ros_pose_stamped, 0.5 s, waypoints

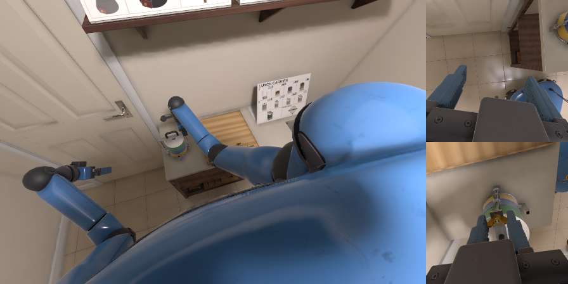R 603 -127 204, 0 0 -100, -98 22 0, 32. L 549 323 278, 38 -20 -90, -48 -88 0, 94. Base. Camera 89 -33 935, 43 -24 -87, -49 -87 0
right_pose: {position: {x: 0.6025, y: -0.1272, z: 0.2036}, orientation: {x: -0.625, y: 0.781, z: -0.001, w: 0.001}}
right_gripper: {position: 0.0322}
left_pose: {position: {x: 0.5490, y: 0.3225, z: 0.2780}, orientation: {x: 0.945, y: -0.241, z: 0.214, w: 0.054}}
left_gripper: {position: 0.0940}
base: {forward: 0.0000, left: 0.0000, turn_left: 0.000}

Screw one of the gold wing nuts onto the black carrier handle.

right_pose: {position: {x: 0.6017, y: -0.1262, z: 0.2037}, orientation: {x: -0.245, y: 0.969, z: -0.001, w: 0.000}}
right_gripper: {position: 0.0472}
left_pose: {position: {x: 0.5480, y: 0.3225, z: 0.2789}, orientation: {x: 0.946, y: -0.241, z: 0.211, w: 0.054}}
base: {forward: 0.0000, left: 0.0005, turn_left: 0.000}
